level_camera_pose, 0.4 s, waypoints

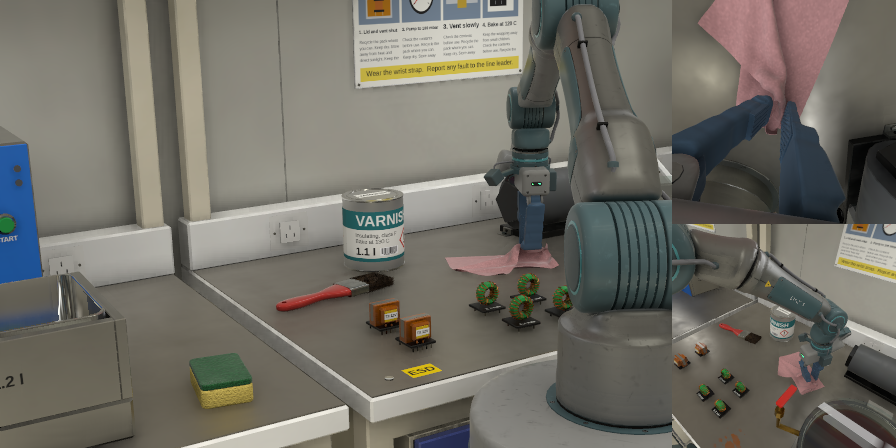R 334 459 1673, 0 100 3, 0 -3 100, 16. Camera 490, -1 24 97, 100 4 0
R584615668500600503500497600016

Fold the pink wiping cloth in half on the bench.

R583607668500600503493497600023
